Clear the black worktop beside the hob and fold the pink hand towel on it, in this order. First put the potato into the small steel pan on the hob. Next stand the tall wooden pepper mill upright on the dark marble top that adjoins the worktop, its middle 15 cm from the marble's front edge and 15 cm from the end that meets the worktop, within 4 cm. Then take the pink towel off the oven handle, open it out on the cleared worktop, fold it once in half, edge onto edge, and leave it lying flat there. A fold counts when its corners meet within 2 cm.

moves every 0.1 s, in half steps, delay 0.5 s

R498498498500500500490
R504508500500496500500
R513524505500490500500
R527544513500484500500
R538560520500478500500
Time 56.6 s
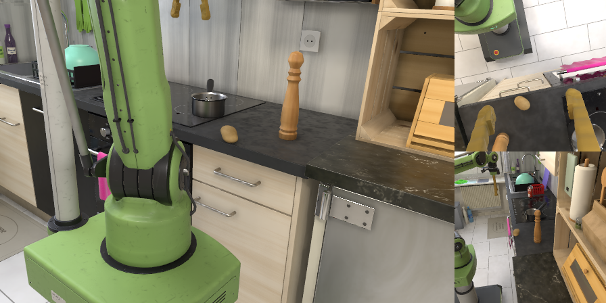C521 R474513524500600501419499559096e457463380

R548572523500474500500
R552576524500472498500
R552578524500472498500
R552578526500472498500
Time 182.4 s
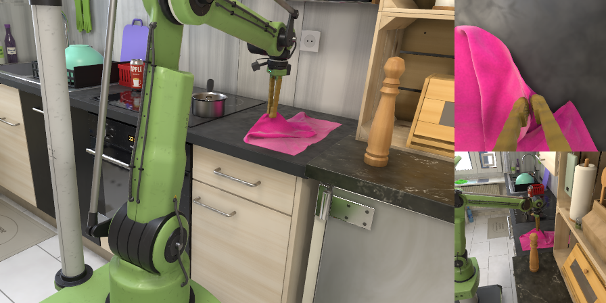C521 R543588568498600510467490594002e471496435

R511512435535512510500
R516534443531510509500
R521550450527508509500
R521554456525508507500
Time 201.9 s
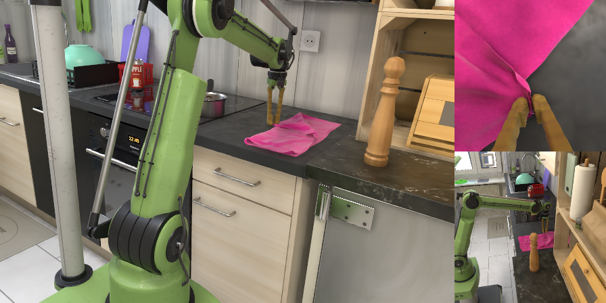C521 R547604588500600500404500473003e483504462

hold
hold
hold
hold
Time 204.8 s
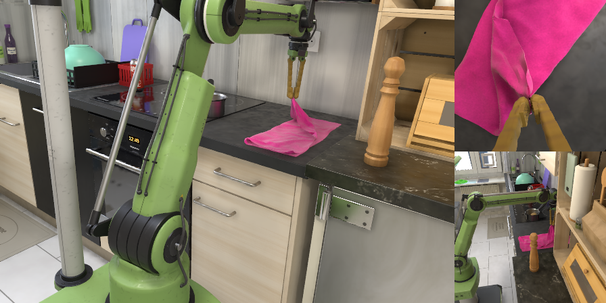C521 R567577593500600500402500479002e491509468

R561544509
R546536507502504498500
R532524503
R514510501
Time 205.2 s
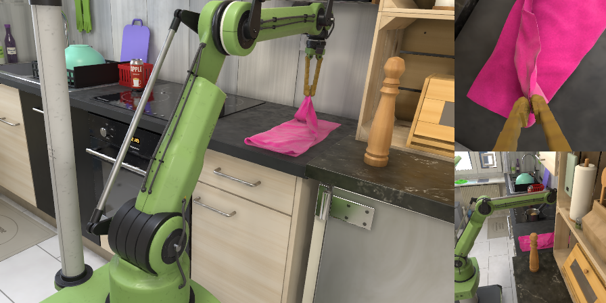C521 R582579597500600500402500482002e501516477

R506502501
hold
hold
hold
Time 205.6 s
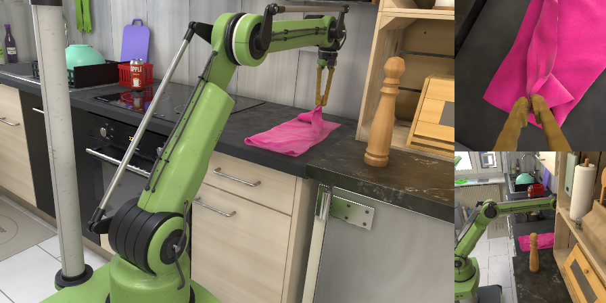C521 R593588599500600500401500485002e507521481

hold
hold
hold
hold
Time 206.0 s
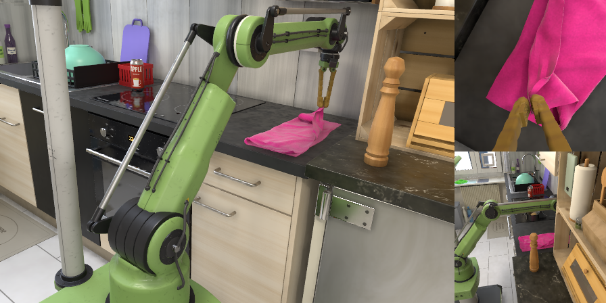C521 R593588599500600500401500485002e507522481

hold
hold
hold
hold
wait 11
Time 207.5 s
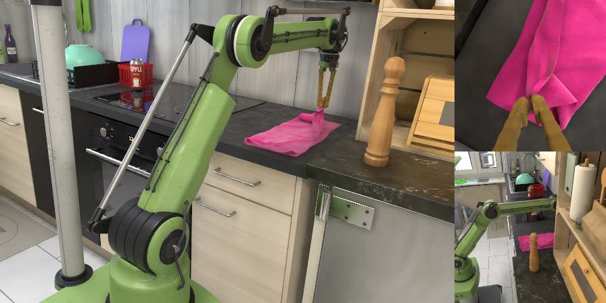C521 R593588599500600500401500485002e507522481

hold
hold
hold
hold
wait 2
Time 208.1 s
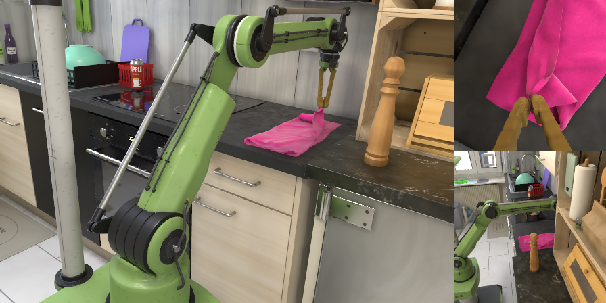C521 R593588599500600500401500485002e507522481

hold
hold
hold
hold
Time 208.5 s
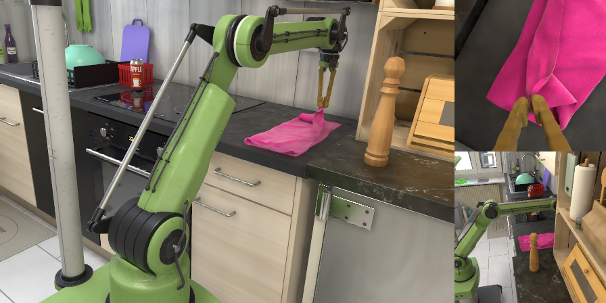C521 R593588599500600500401500485002e507522481

hold
hold
hold
hold
hold
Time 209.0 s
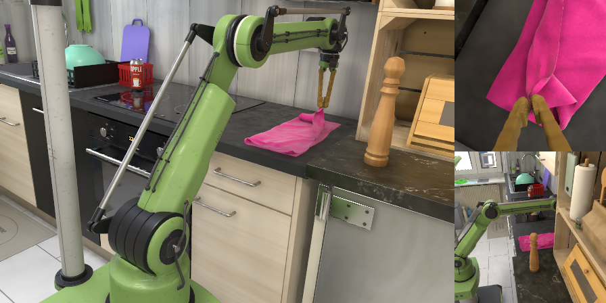C521 R593588599500600500401500485002e507522481

hold
hold
hold
hold
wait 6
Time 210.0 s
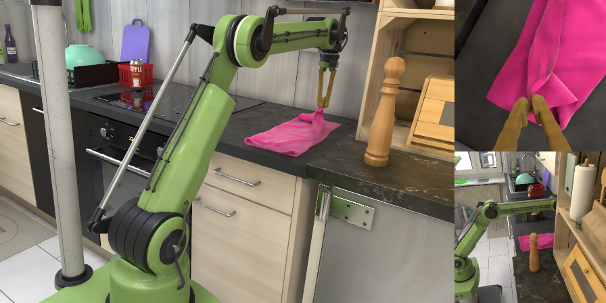C521 R593588599500600500401500485002e507522481

hold
hold
hold
hold
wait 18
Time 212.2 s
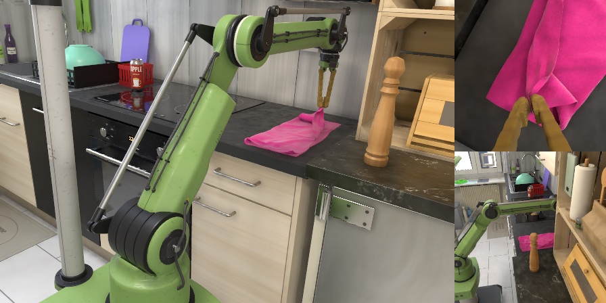C521 R593588599500600500401500485002e507522481

hold
hold
hold
hold
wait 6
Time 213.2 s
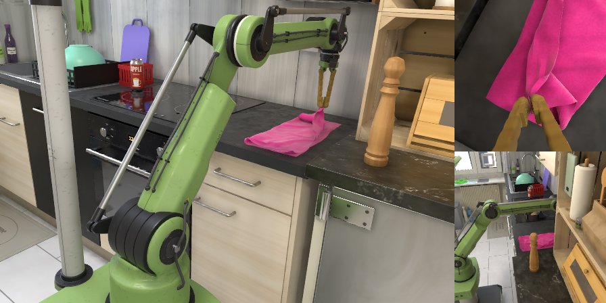C521 R593588599500600500401500485002e507522481

hold
hold
hold
hold
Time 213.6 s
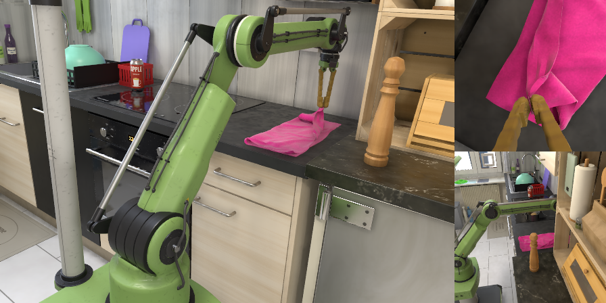C521 R593588599500600500401500485002e507522481

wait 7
R500500498
R512508499
R528516501
R536524500
R536526498
R532526497
R530528499
R524526499
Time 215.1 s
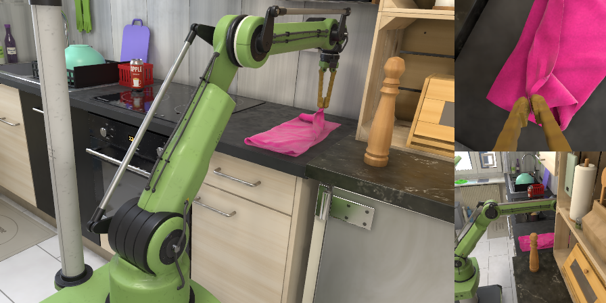C521 R595590599500600500401500485002e509523482

R520524498
R516522498
R515518496
R508508497
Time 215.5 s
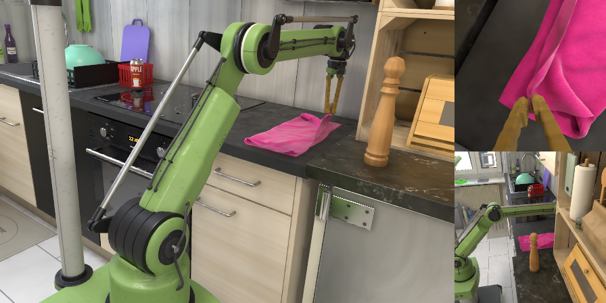C521 R603596599500600500401500485002e514527485

hold
R498498500
hold
hold
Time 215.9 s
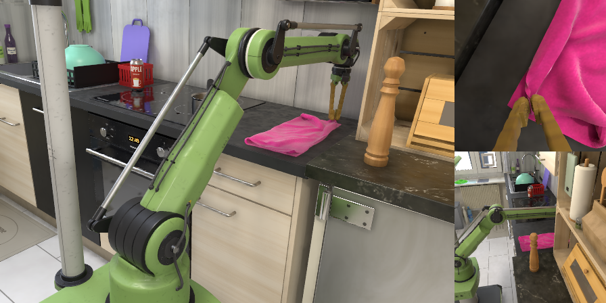C521 R607601599500600500401500485002e516529486

hold
hold
hold
hold
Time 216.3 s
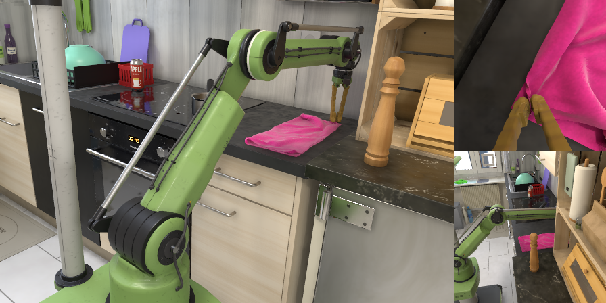C521 R608602599500600500401500485002e516530486

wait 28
R500496498500500500540
R500496498500500500540
R498498498500500500540
R498498500500500500540
R498496500500500500538
hold
hold
R500498498
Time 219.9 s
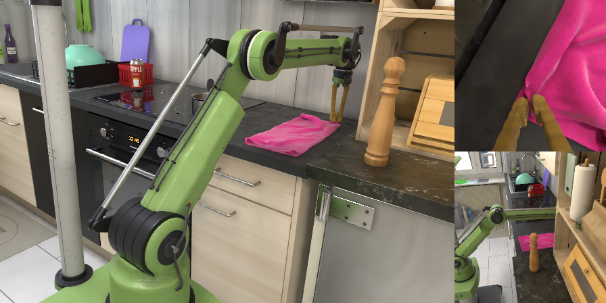C521 R608602599500600500401500485009e516530486

hold
hold
hold
hold
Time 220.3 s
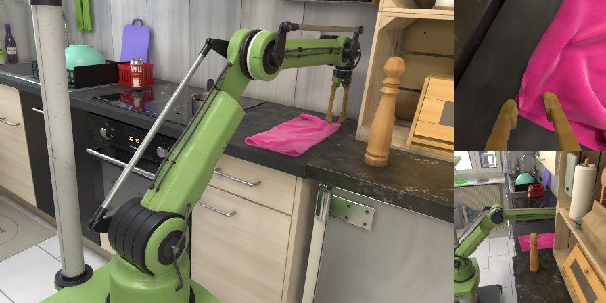C521 R608602599500600500401500485044e516530486

R508498499495500493493
R520498498489500487500
R526498499490500485500
R530498497491500489500
R530498497495500493500
R532500499
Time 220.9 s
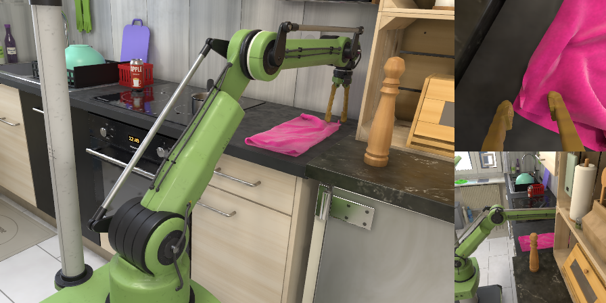C521 R608602599500600500401500485047e516530487

R530496497
R528498499
R520502498
R508504499
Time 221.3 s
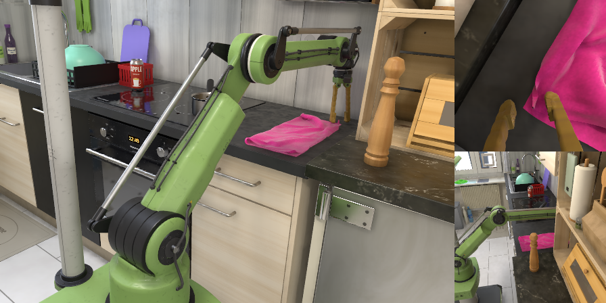C521 R614602599509599493402508484040e518534490

R502498500
R498484500
R492470497
R484460498
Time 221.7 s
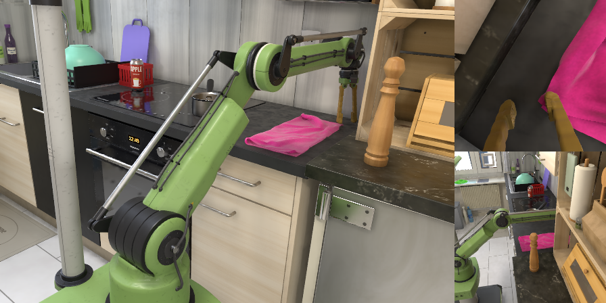C521 R620603599509599493402508484040e522538492

R466446498502498500500
R448436500502494502500
R429432502504486504500
R419438507505478509500
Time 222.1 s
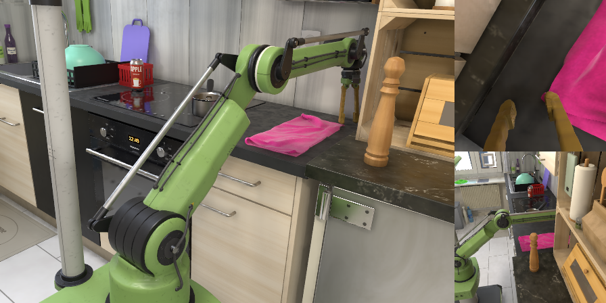C521 R621602599510599493402508484040e522538492

R417446509507474511500
R425458510507474513500
R443470506505478511500
R459478504503486506500
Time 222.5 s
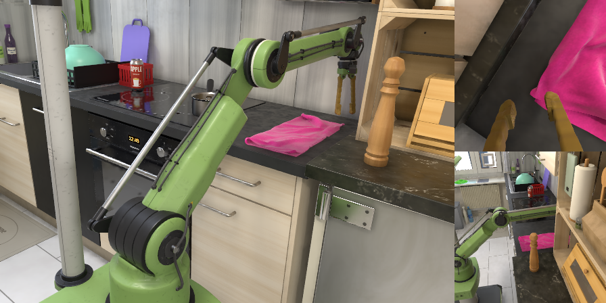C521 R612590599509599494402508481040e516532489

R480490502502492504500
hold
hold
R498496498
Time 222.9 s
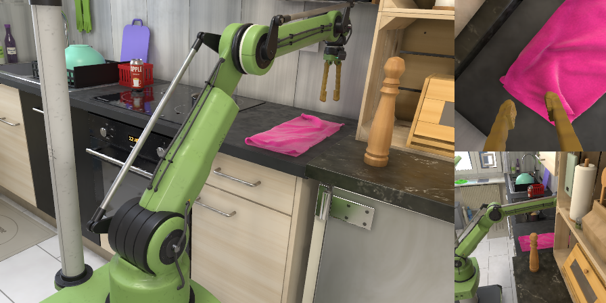C521 R596581601502600499407502464040e509525485

hold
hold
R498500500500514500495
R496506502500528500500
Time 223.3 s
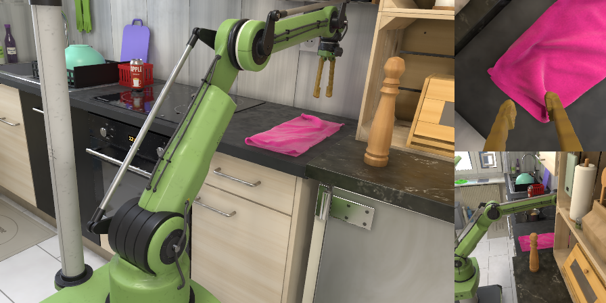C521 R593579601500600500409500459040e509524484

R496510504500542500500
R493512505500554498500
R493516505500560498500
R493516505500562500500
R495516506502564500500
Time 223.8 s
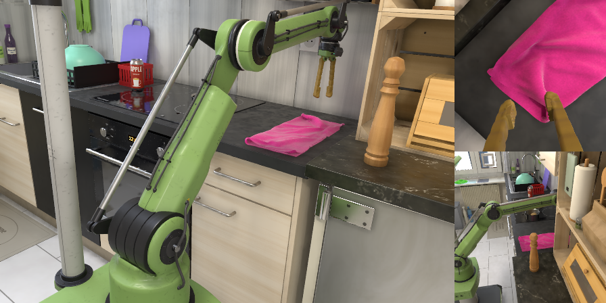C521 R593579602500600500406500465040e509524484

R495516506500564500500
R493516505500564500500
R495518506500564500500
R491518505500562500500
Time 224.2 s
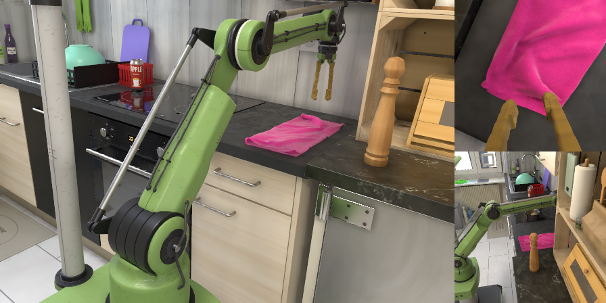C521 R591583603500600500400500504035e508524485

R491524505500558500500
R492532503500544500500
R490536499500528500500
R488534497500514500500
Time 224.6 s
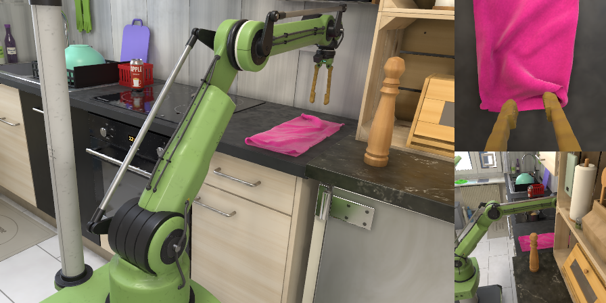C521 R591587604500600500412500548035e508524485

R485528494
R483520494
R481514494
R481510494
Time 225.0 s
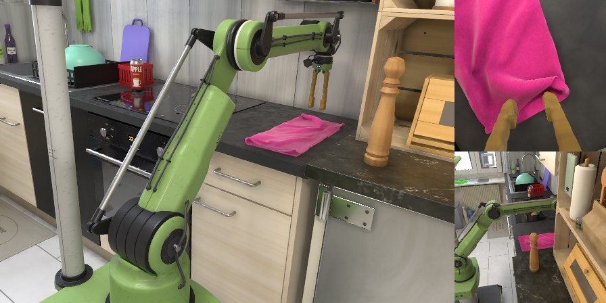C521 R589593605500600500436500577035e507524485

R481510494
R485512494
R487510495
R492506497
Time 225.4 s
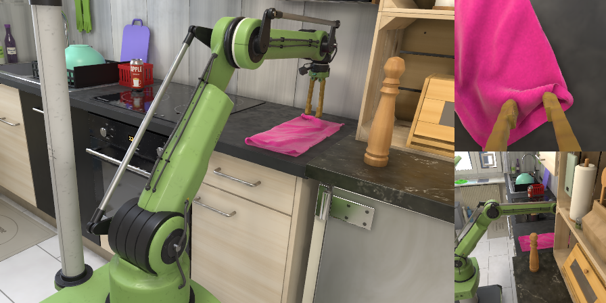C521 R586599605500600500439500579035e505522484

hold
R500488498
R500474496
R501456492
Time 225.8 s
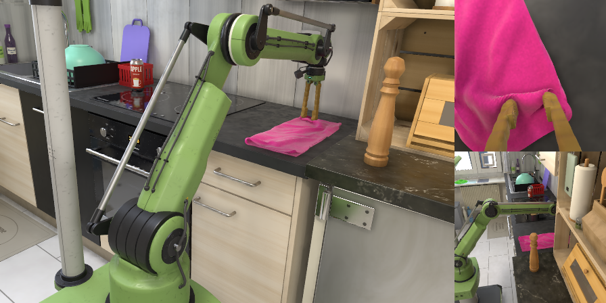C521 R583602604500600500439500579035e503520482

R501442488
R502428482
R502422480
R502434484
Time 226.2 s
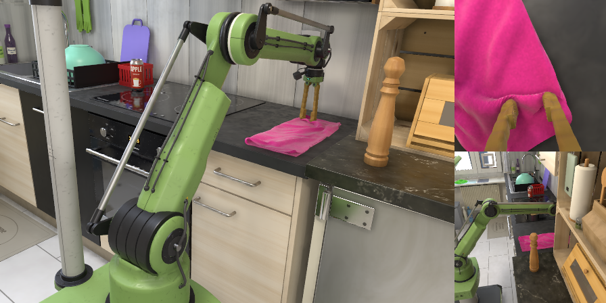C521 R582602603500600500439500579035e503520482

R501454490
R501478494
hold
hold
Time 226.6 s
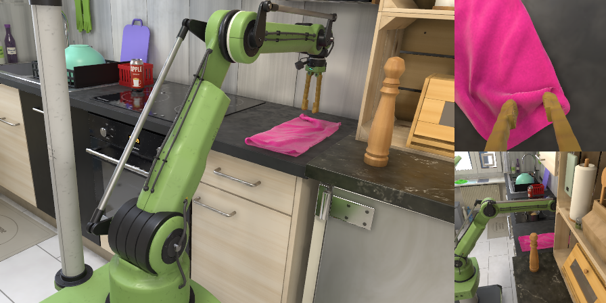C521 R583589601500600500439500579035e502518480

hold
R511512489500506500493
R526532479500510500500
R539550470500514500500
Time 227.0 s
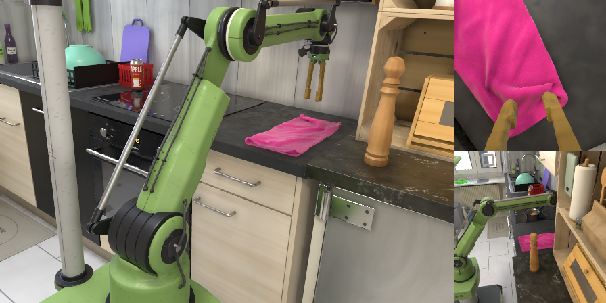C521 R583581599500600500439500579035e502518479

R540558468500516500500
R529556475500512500500
R512548485500506498500
R497536492
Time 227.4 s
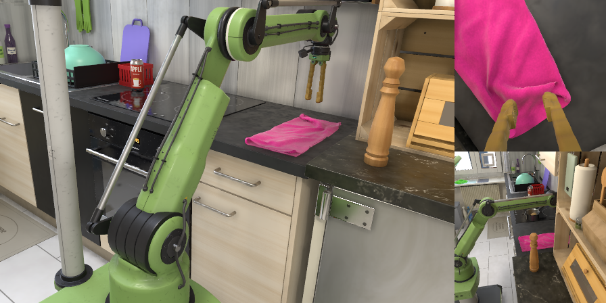C521 R586585597500600500442500581035e503518478

R489526491
R485518492500500500500
R487516493
R490514495
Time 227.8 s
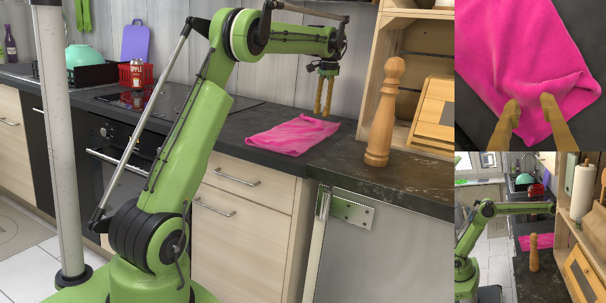C521 R592597593500600500448500586028e505518477

R494510495
R498496498
R498482498
R491466493
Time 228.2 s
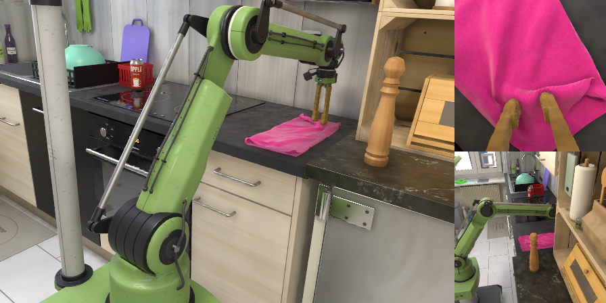C521 R590602591500600500449500586028e504516475

R479456486
R461442474500504500500
R444436462500510500500
R425446446500526500500
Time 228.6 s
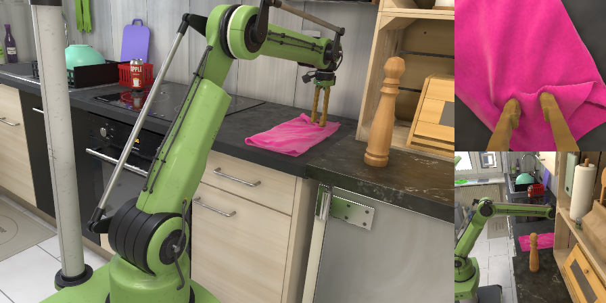C521 R589602591500600500449500586028e503516475

R416470437500540500500
R413486430500552500500
R413494426500556500500
R411498426500558502500
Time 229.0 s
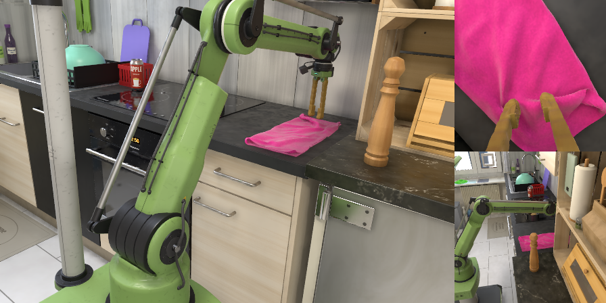C521 R582592586500600500452500587028e497511468

R409496426500558502500
R411498428498558502500
R411498428498558502500
R411498428500558502500
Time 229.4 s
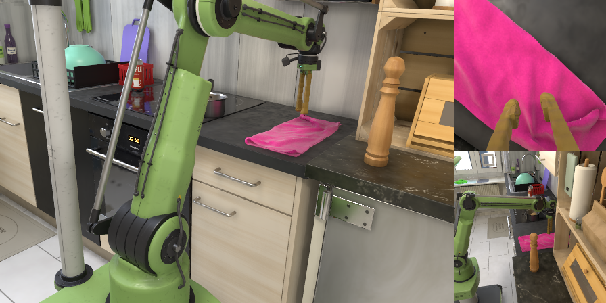C521 R565588572501600501484500599028e483501452

R413500428500556502500
R424512436500546502500
R437526447498532502500
R454536459498518500500
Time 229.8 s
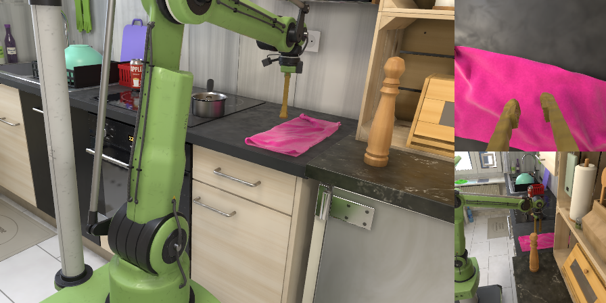C521 R547588556501600500526500597028e471496434

R469542473500508500500
R482542482500502502500
R487536489
R493528493
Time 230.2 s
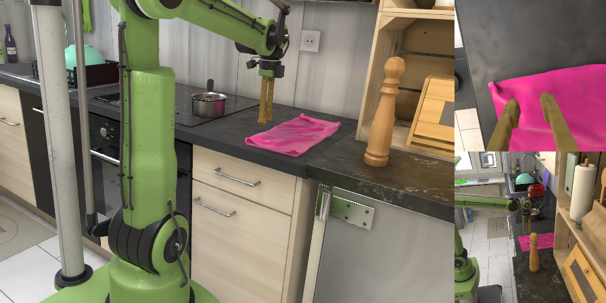C521 R531591543500600501556499583028e461495419

R496520496
R498512498
R498504500
R498490498
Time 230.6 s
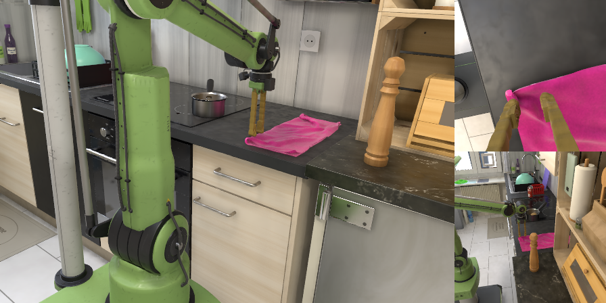C521 R527600538500600500559500581028e459495416

R502476496
R510458485
R523448472
R543450452
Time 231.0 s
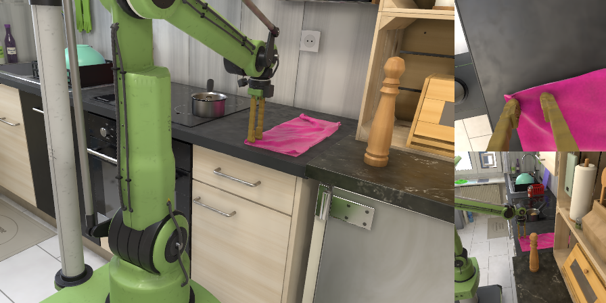C521 R526603538500600500559500581028e460495417

R563458438
R568472431
R563482434
R550490449
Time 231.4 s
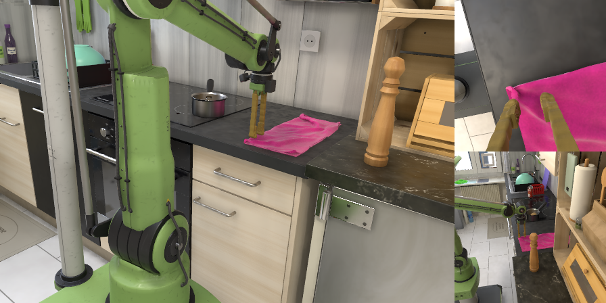C521 R529596535500600500559500581028e458495414

R534494463
R516496482
R505498492
hold
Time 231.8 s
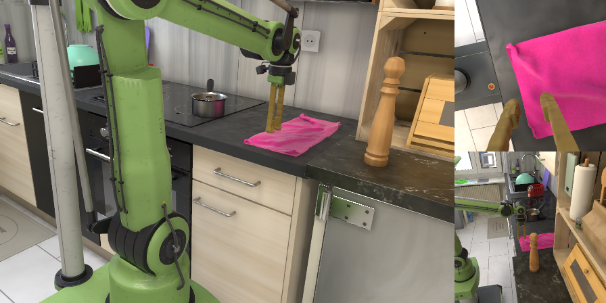C521 R543590523499600501559500581028e454495411

hold
R511510489
R524524478
R529540475
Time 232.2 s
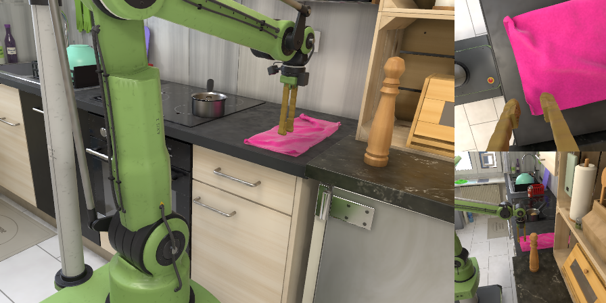C521 R547589518500600500559500581028e454496411

R525548476
R514548481
R502540484
R492522481
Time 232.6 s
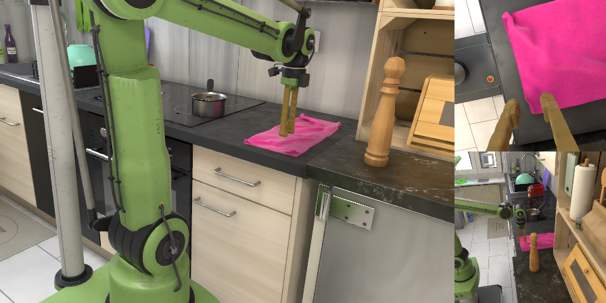C521 R550592517500600500559500581028e454495412

R490508477
R489502475
R488502477
R492504481
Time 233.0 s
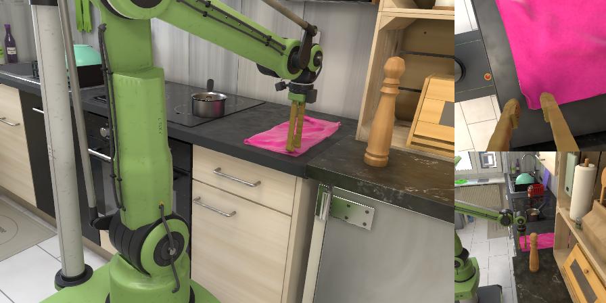C521 R554602513500600500559500581028e456495414

R495504487
R498494496
R498484498
R500468502
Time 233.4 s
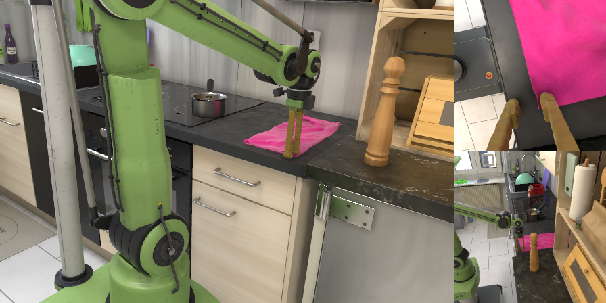C521 R552604508500600500559500581028e453496411

R497452510
R490436521
R482424532
R478424540
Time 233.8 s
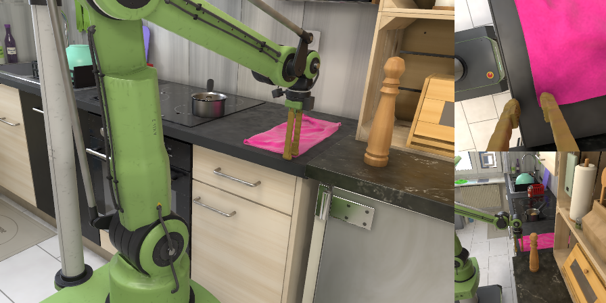C521 R551603507500600500559500581028e452496410

R475432542
R476450532
R484466520
R491482509
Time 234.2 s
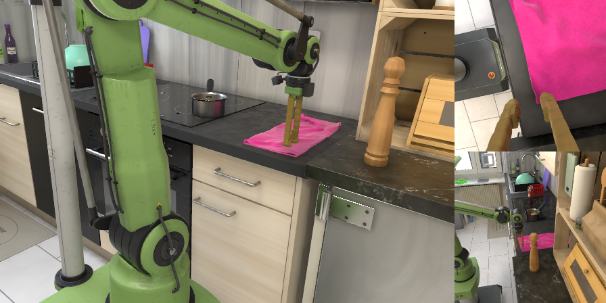C521 R549590511500600500559500581028e451496409

hold
hold
hold
R495480508505492494540
